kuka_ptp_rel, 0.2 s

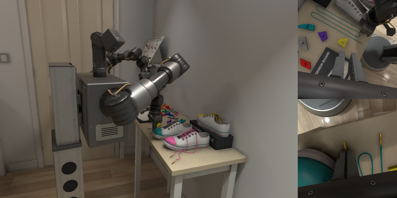R joints 116 -16 -121 103 -47 17 -143, 400 66 12, 0 0 -100, 15 99 0, 2. L joints 127 57 -100 117 -66 36 82, 460 252 250, 8 -52 -85, -99 -15 0, 12. Torso joints 610. Base. Camera -154 -898 507, 45 86 -25, 89 -46 4

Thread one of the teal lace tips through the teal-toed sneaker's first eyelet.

R: PTP_REL {A1 0.97, A2 0.35, A3 0.76, A4 0.51, A5 -0.25, A6 0.68, A7 0.30}
R: GRIP(0.0)
L: PTP_REL {A1 0.05, A2 0.04, A3 0.04, A4 0.12, A5 0.01, A6 -0.01, A7 0.10}
